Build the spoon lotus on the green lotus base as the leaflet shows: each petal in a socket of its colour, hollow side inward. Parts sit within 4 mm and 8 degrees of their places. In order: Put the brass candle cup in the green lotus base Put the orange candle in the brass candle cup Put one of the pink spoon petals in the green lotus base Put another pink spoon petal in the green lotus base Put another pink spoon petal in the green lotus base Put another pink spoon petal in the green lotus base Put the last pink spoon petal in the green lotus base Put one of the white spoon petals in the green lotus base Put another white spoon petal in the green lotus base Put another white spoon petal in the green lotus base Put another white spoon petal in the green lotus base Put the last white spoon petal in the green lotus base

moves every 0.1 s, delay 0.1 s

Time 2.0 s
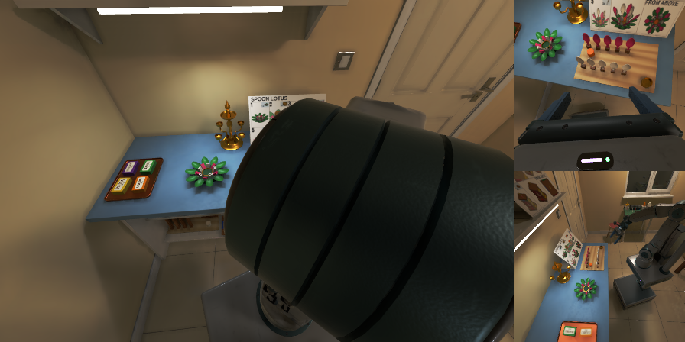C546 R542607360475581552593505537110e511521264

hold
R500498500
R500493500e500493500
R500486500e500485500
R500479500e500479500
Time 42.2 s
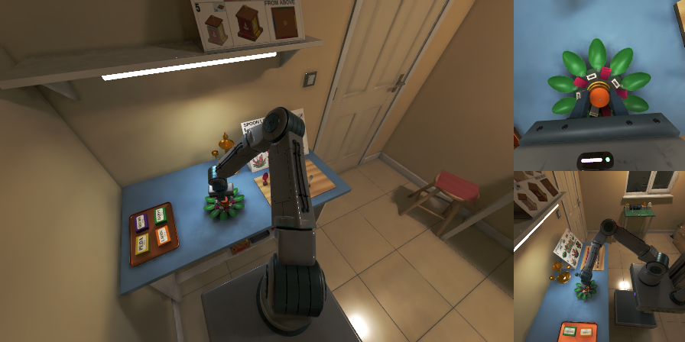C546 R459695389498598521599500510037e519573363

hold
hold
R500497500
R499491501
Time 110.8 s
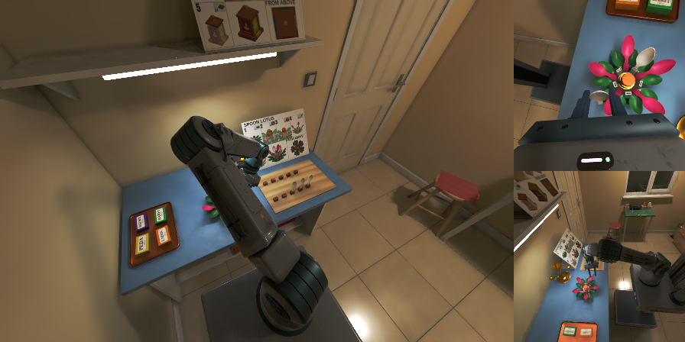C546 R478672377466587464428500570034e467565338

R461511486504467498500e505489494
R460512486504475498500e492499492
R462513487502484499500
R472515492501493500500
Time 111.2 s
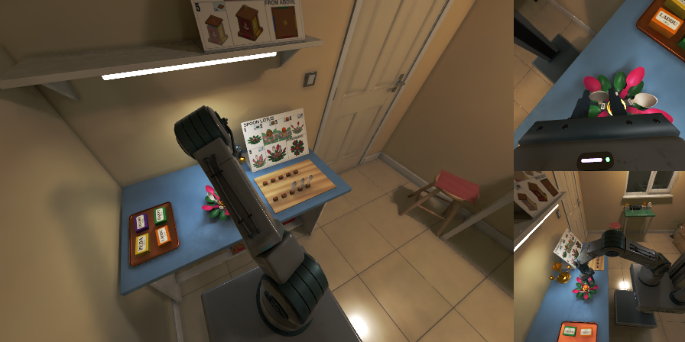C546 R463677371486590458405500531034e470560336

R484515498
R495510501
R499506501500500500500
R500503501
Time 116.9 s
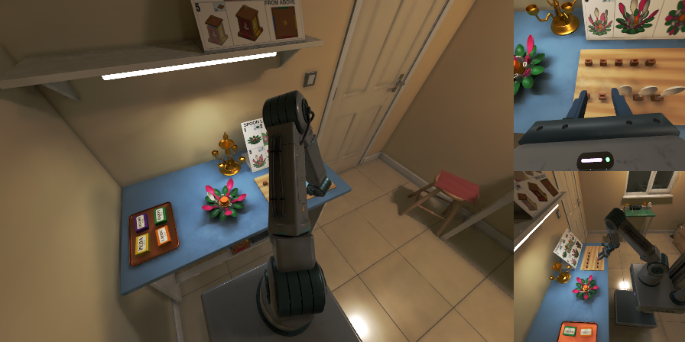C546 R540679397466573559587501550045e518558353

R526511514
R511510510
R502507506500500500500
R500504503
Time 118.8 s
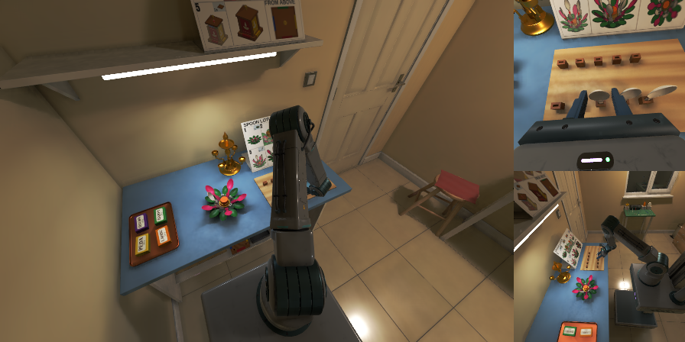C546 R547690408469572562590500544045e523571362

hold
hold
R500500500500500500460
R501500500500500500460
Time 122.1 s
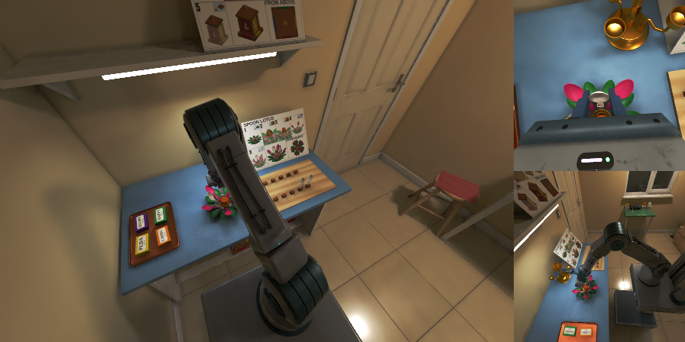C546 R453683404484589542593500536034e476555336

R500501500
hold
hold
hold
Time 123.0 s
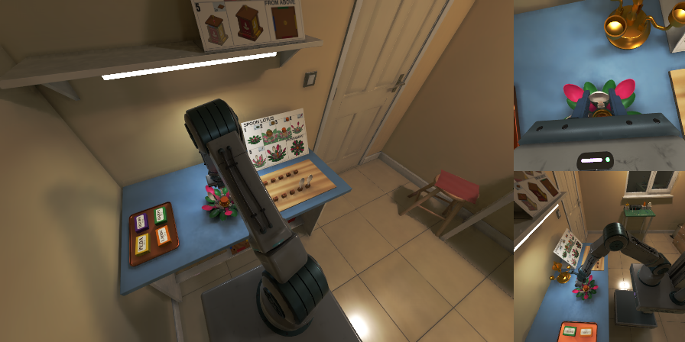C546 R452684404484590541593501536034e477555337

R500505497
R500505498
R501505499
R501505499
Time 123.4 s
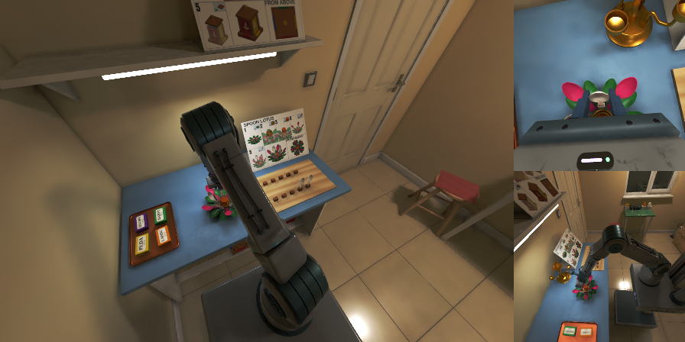C546 R452686403483590541593501536034e474557336

R501505499
R501505499
R501505499
R501505499
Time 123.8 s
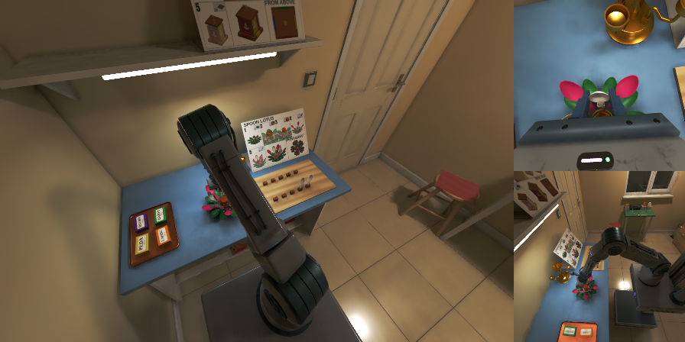C546 R453688403483590541593501536034e472558336

hold
hold
R500500500500500500514
R500500500500500500511
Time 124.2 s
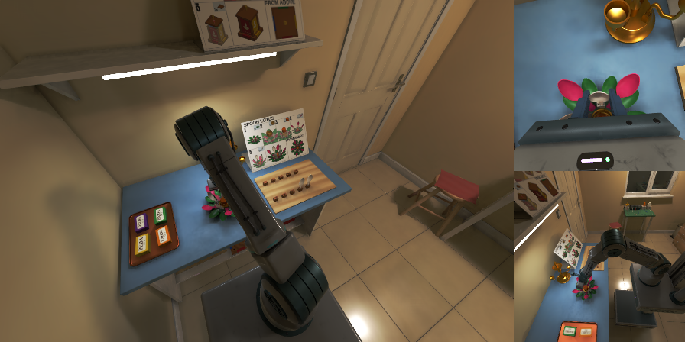C546 R453689402483590541593501536034e471559336

hold
hold
R500499500
R500492500
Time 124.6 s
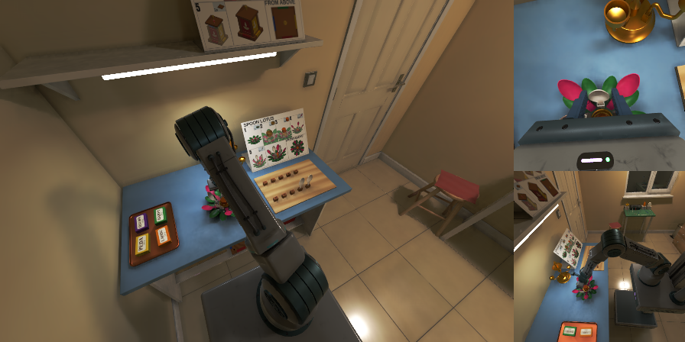C546 R453689402483590541593501536045e471559336

R502483500
R509472501
R517465504501500500500
R532468510502499501500
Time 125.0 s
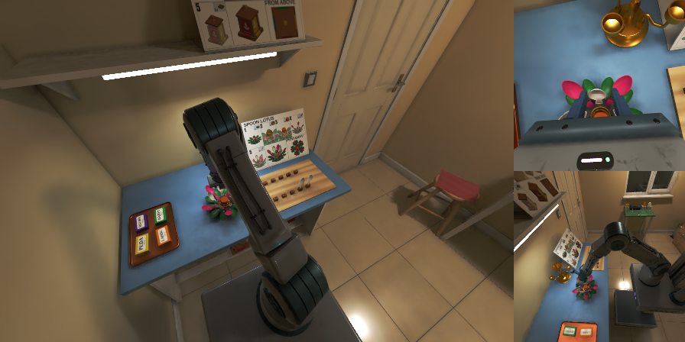C546 R455681403483590541593501536045e477554335

R546478515503499501500
R555490518504499502500e529492507
R556497517505498502500e520498508
R556502515505498502500e514503510
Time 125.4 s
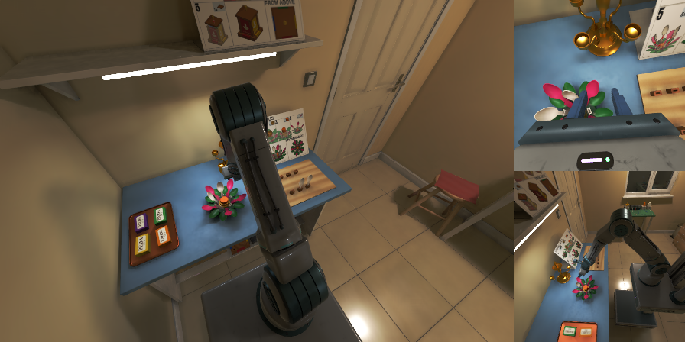C546 R474673409481587545593501537045e491547336

R556504513505499502500e513506512
R557505510505499502500
R559504508505499502500
R559504505505498502500
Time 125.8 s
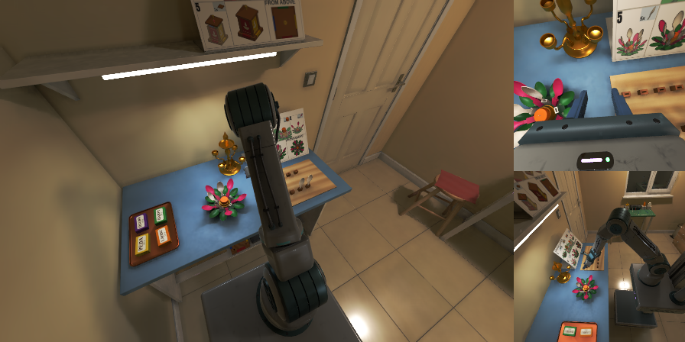C546 R497674413477583551592501539045e497548341

R559506500505498502500
R558506496505499502500
R557505493505499502500
R557504492506499502500
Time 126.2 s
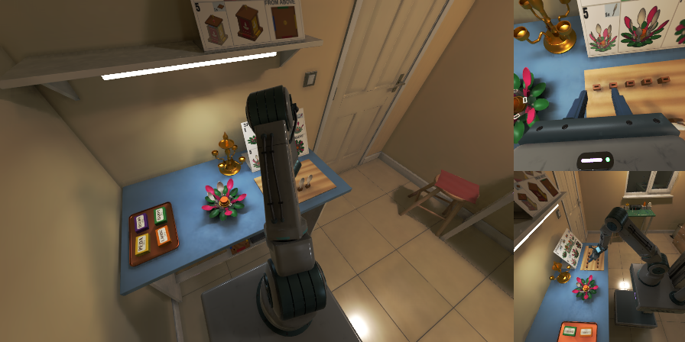C546 R521676413474578556591501541045e508552348

R558505490505499502500
R557505488505499502500
R555505487504498502500
R551506489
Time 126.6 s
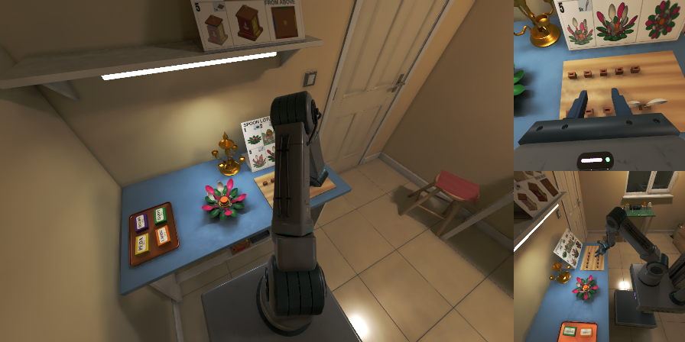C546 R545678409471573561590500543045e522557353

R546508492501500501500
R532509498
R517510503
R504508505
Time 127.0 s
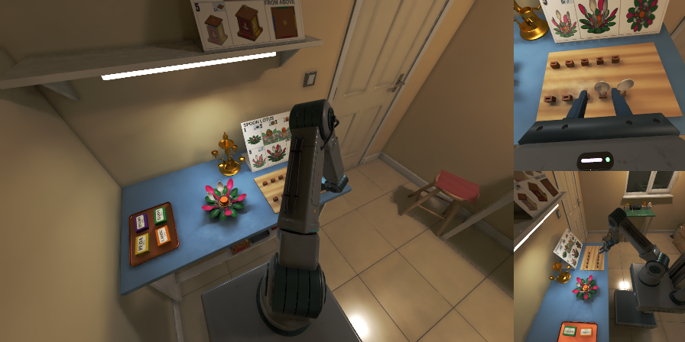C546 R561682407469572562590501544045e535563356

R500505504
R499503502
hold
hold
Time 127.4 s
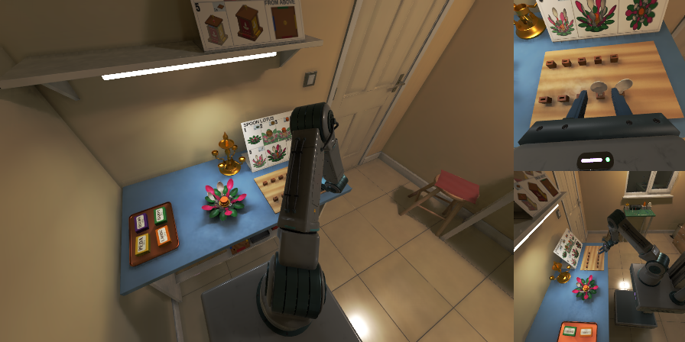C546 R561684408469572562590501543045e536566357

hold
R498505503
R496509507
R493513511
R493513512
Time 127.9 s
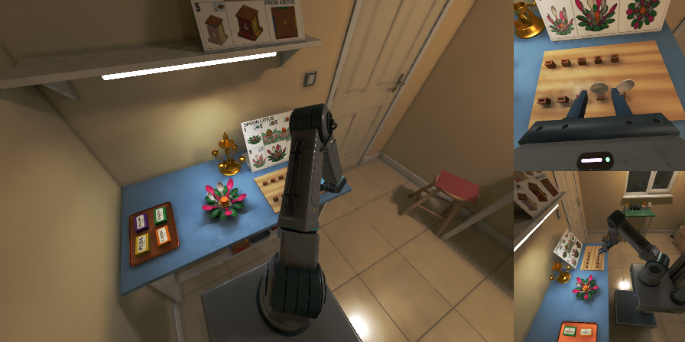C546 R561686409469572562590501543045e536568358

R495511509
R497507507
R499504504
R499502502500499500460
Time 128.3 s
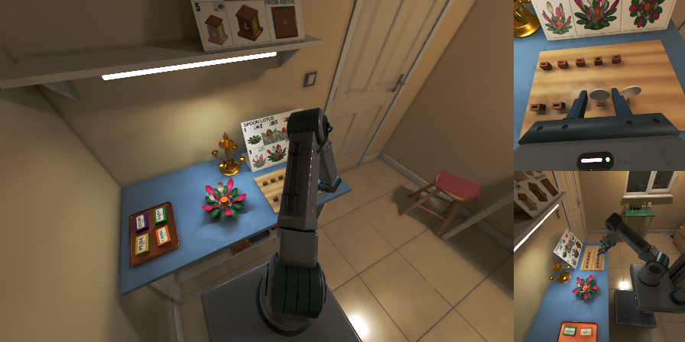C546 R559690413469572562590501543045e535572361

R500501501500499500460
R500500500500500500466
hold
R500499500
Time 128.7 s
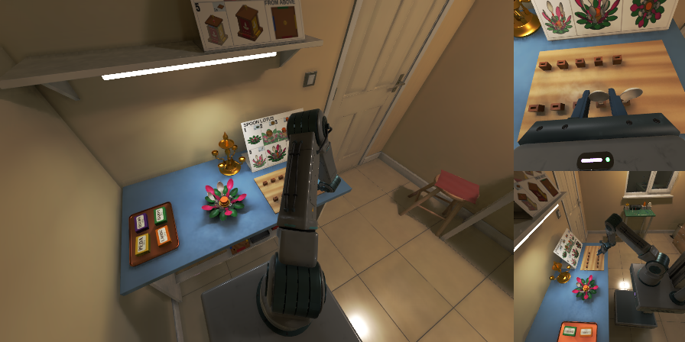C546 R558691414469572562590501544034e535572361

R500491501
R499480502
R490469499500504499500
R480464495499509499500
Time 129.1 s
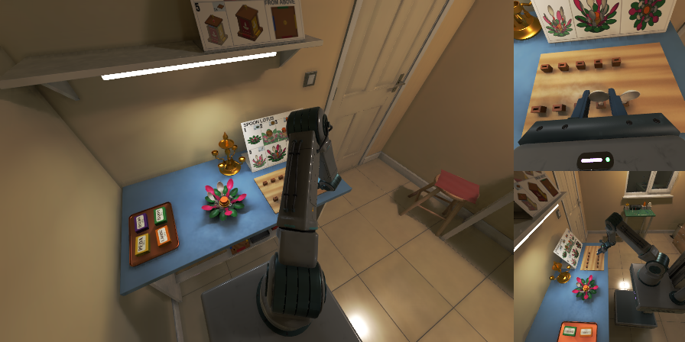C546 R558687414469572562590501544034e534569360

R469468491498519499500
R465476487497529499500
R464484484496534499500
R466488484496536500500
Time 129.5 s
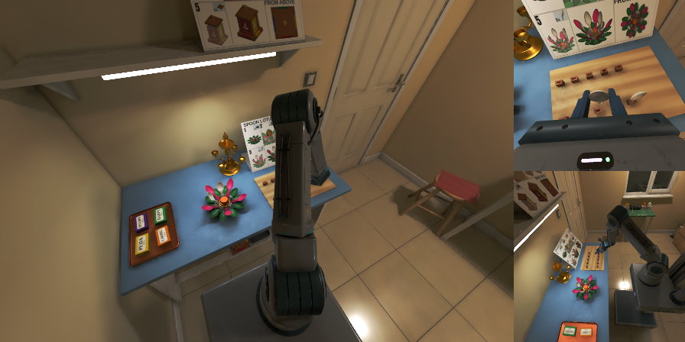C546 R547674411486574566598500520034e520554350

R467492485495536500500
R466494484495537500500
R464494482496537501500
R462495481496537501500
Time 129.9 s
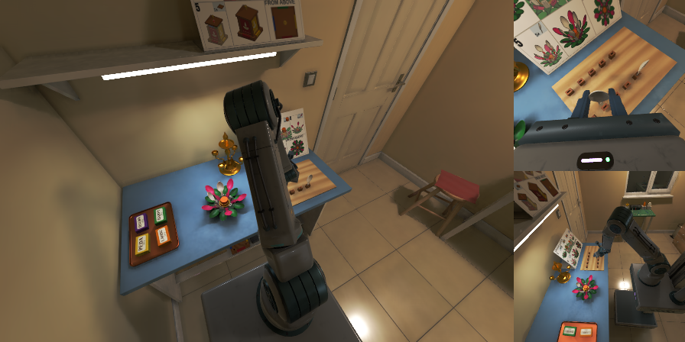C546 R534670405519578560595500470034e494547338

R462496482496536502500
R461496483497536502500
R461496483498536502500
R460497484498536502500
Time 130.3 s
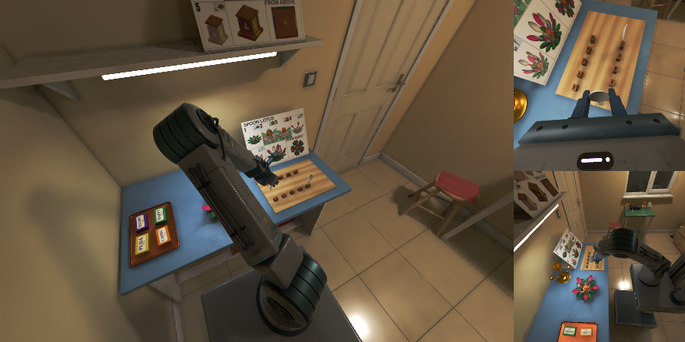C546 R519668397542582539568500426034e464554323

R460498483498536503500
R460498482498537504500e471531486
R459498481499537504500
R458499480499536504500
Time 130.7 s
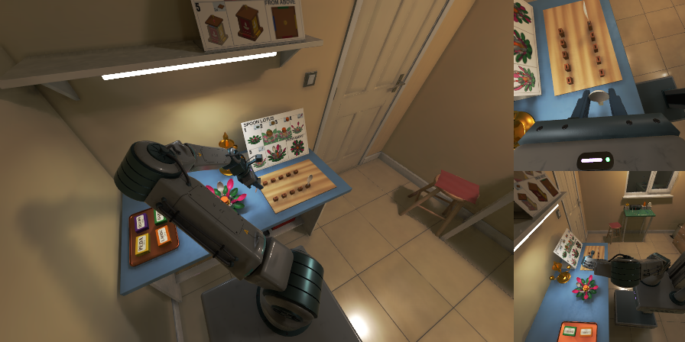C546 R502667389552585512522500403034e447567313

R458501481500536504500
R458503482500535504500e492516502
R460508484500531503500e492517502
R465515486500525503500e493517503
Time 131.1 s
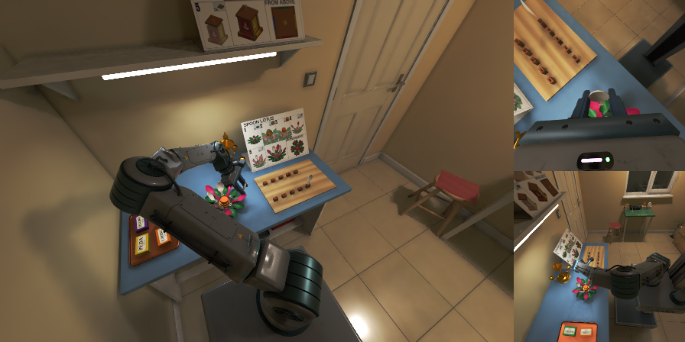C546 R485667381546588487472500404034e441575312

R478525493501518502500
R490532499501511501500
R496530503500505501500
R497522502
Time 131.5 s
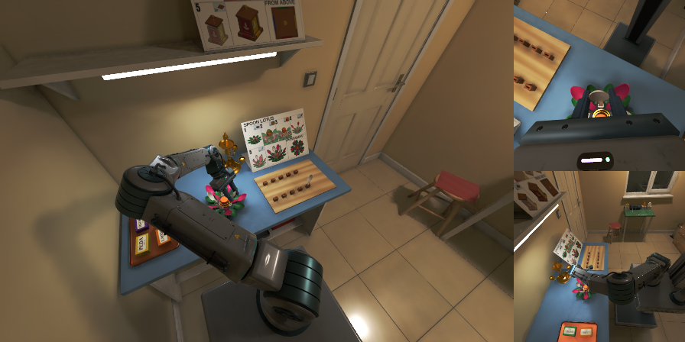C546 R475676377539589476447500415034e439583314

R498513501
R499507501
R500503501
hold
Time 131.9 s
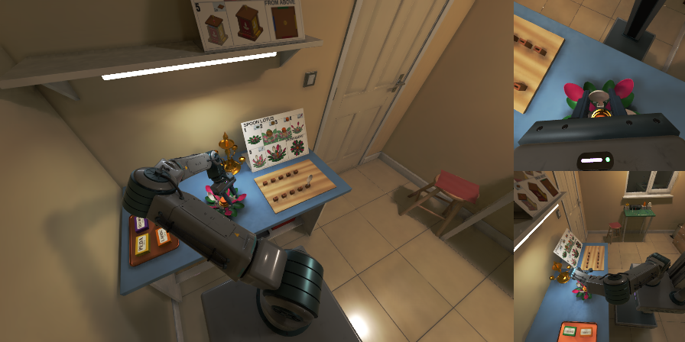C546 R473683377538589475446499416034e439586317

hold
hold
R501501501501501499500
R502502502501501498500
R501504501
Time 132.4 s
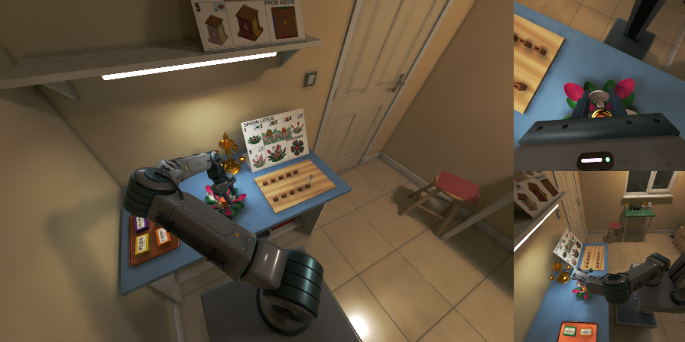C546 R474683378538589475446500416034e439586317

R500504501
R499505501
R499505501
R498506501e497507498
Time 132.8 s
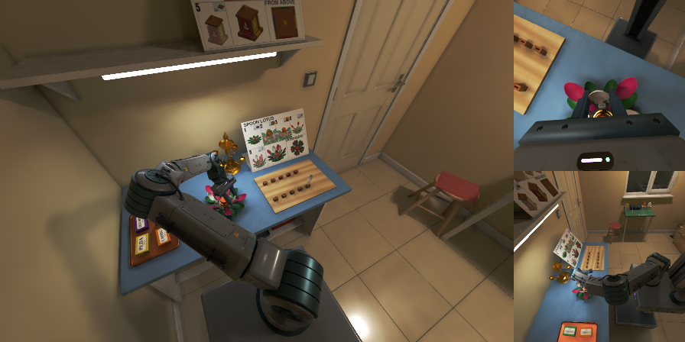C546 R474685378539589476445501416034e438588317

R498506502e497508499
R499506502e498506500
R500505502
R500505502
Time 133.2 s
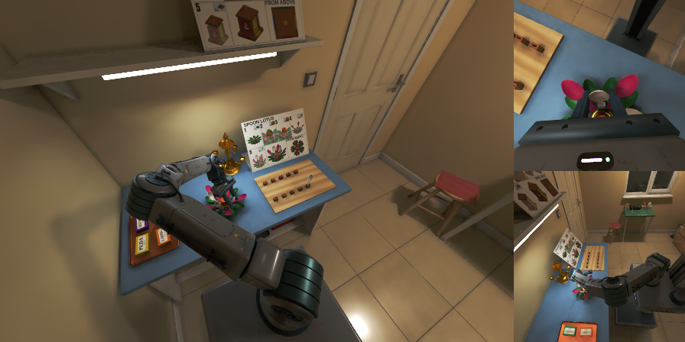C546 R473687378539589475446501416034e438591318

R499506502
R500505502
R500503501
R500500500
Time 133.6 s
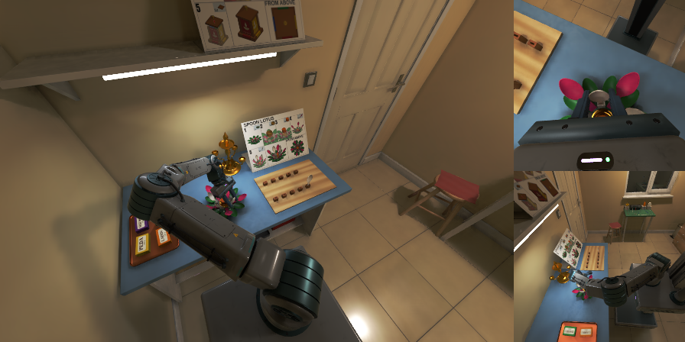C546 R472689379539589475445501416034e438592319

hold
R501500501
hold
hold
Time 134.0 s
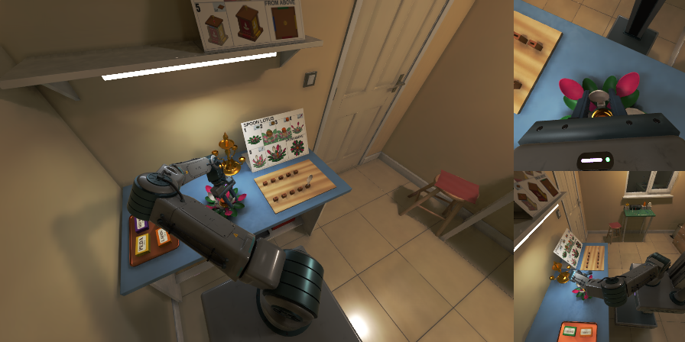C546 R472689379539589476445501416034e438592318

hold
R501500501501500499514
R501500501501500499511
hold
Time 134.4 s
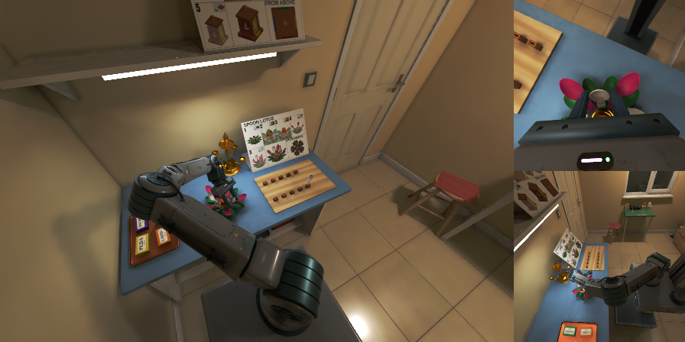C546 R473689379539589476445501416048e438592318

hold
R500496500
R499487500
R502474500500499500500
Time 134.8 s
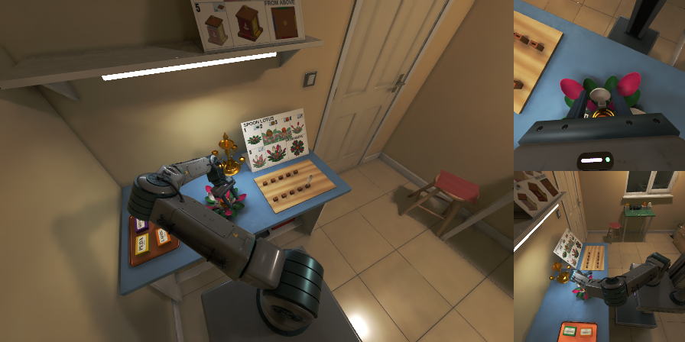C546 R473689379540589476446502416045e438592318

R509460502500496500500e505475493
R522457505499488499500e506473491
R537464508498478498500e507473491
R546477511498470496500e507477493
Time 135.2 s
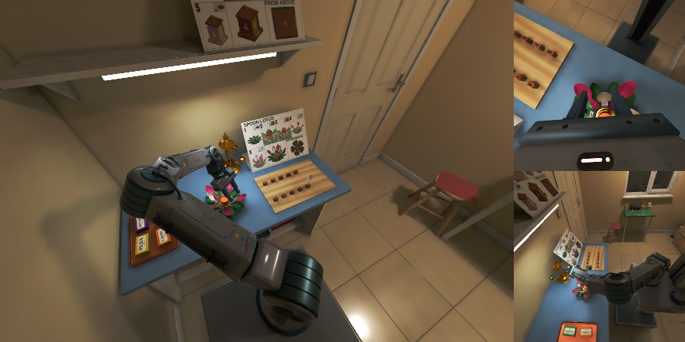C546 R477675380542588479452502412045e439582315

R548487513499466496500e507480494
R545496514500465496500
R544501515500464495500
R544503516501464495500
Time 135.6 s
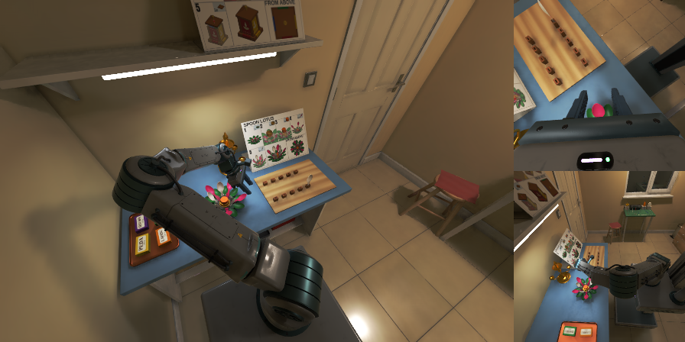C546 R495668385551586499495501400045e443573313

R544504517501464496500
R544505516501464496500
R544506515502464496500
R543507514503465496500
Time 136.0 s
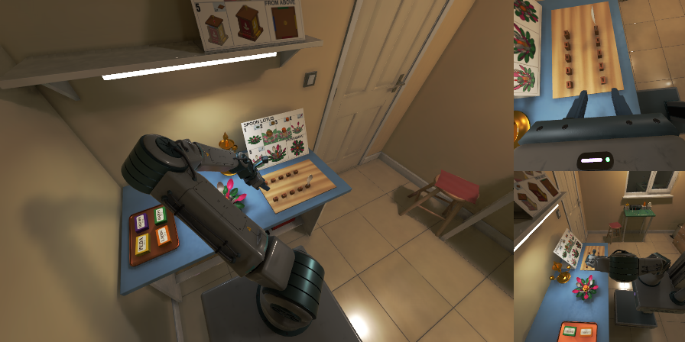C546 R513669392550583526545500411045e453563319

R543508514503465497500
R541508514504464498500
R539506515504464499500e583483540
R538504514504464499500e583490534
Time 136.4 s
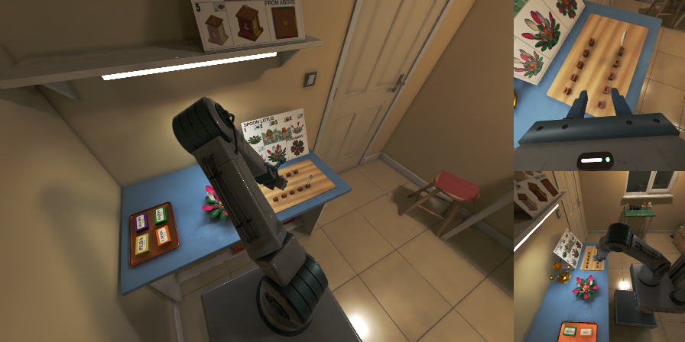C546 R531673398535579550583500444045e478552334

R538503512504464499500e581497528
R537504511504464500500
R537504512504464501500
R541506512504465501500
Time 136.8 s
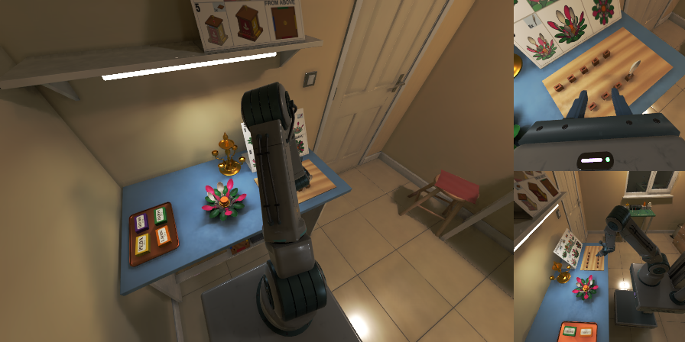C546 R546674403506575565600500491045e510550346

R547508512504467501500
R550510511503473501500
R547513512502482501500
R536514513501491501500
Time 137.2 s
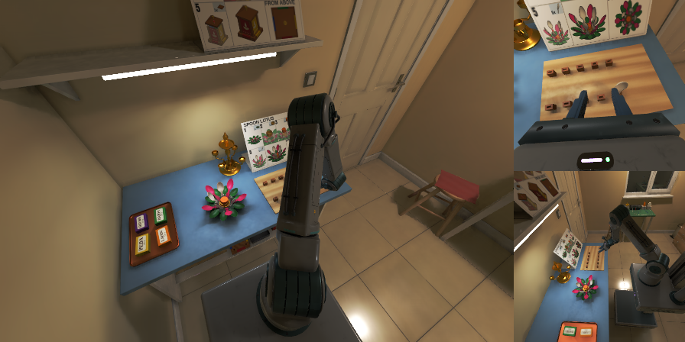C546 R564677408475572565593500536045e535560353

R520514513
R507511511
R500507507
R499504504
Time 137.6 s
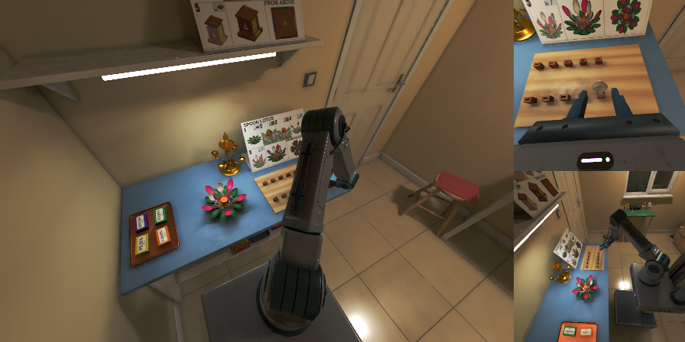C546 R573683413469571563590500544045e544569357

hold
hold
hold
R498505503
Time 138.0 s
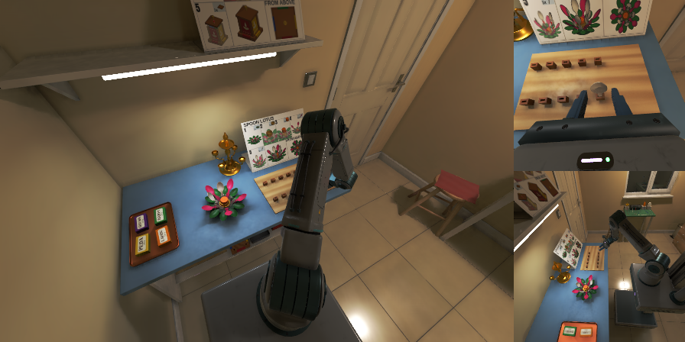C546 R573684414469571563590500543045e544570358

R496510507500501500500
R495513511
R495512512500501500500
R495511509
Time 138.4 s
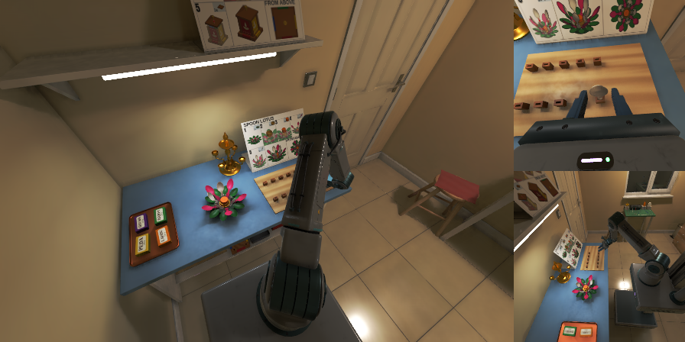C546 R572687417470571564590500543045e544573359

R496508506
R498504504
R499502502
hold
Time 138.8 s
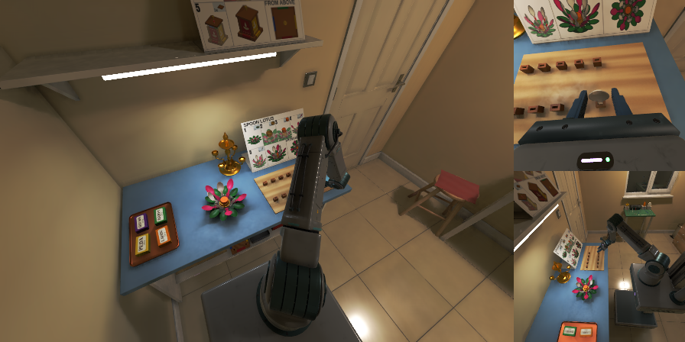C546 R570690420470571564591500542045e543576361

hold
R500500500500500500460
R500500500500500500460
R500500500500500500467
